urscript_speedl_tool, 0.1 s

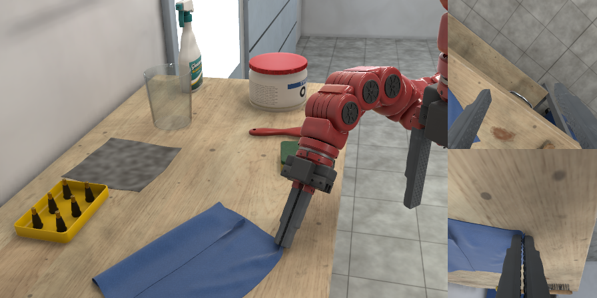R 78 513 629, -40 76 -51, 79 0 -62, 3. L 221 308 405, 0 100 0, 49 0 -87, 80. Camera 529, -2 47 88, 100 4 0

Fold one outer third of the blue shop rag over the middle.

speedl(in_tool([0.000, -0.009, -0.001, 0.00, 0.00, 0.00]), a=5) # right
rq_move(237) # right
speedl(in_tool([0.000, -0.001, 0.000, 0.00, 0.00, 0.00]), a=5) # left
rq_move(0) # left
